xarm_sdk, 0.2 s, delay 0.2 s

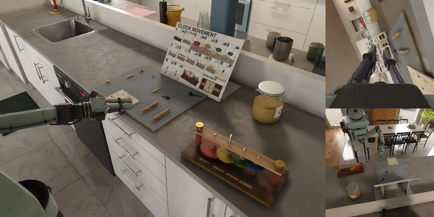R 753 110 120, 77 -61 -16, 10 37 -92, 18. Base. Camera 129 -459 719, 67 43 -60, 51 -86 -5
arm.set_servo_cartesian([753.1, 110.1, 120.2, -99.6, 20.4, -131.8])
arm.set_gripper_position(126)
base.move(0.0, 0.0, 0.0)

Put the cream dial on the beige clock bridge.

arm.set_servo_cartesian([738.6, 166.3, 89.1, -96.4, 12.7, -124.7])
